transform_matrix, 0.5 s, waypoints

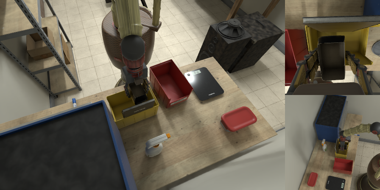R 495 303 179, -1 0 -100, 74 -68 -1, 71. Camera 830 490 807, -45 -21 -87, -41 91 -1
matrix: 0.678 0.735 -0.010 0.495 0.735 -0.678 0.001 0.303 -0.006 -0.008 -1.000 0.179; gripper: 0.071

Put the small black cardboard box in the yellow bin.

matrix: 0.678 0.735 -0.003 0.522 0.735 -0.678 -0.005 0.287 -0.006 0.001 -1.000 0.169; gripper: 0.060
